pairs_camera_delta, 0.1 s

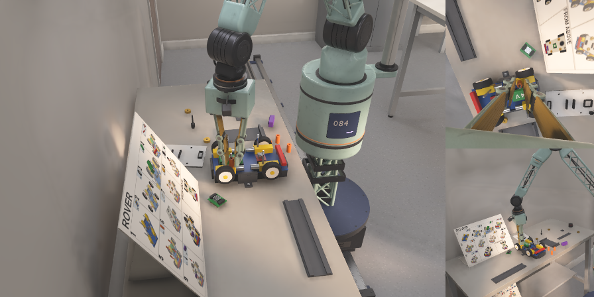R 25 25 1182, 2 81 58, -96 -14 24, 24. Base. Camera 798, -3 -81 -58

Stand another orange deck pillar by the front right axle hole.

position x=+0 y=-5 z=-4 rotation rx=+0.1 ry=-0.1 rz=-0.1 | base forward=+0 left=+0 turn_left=+0.0
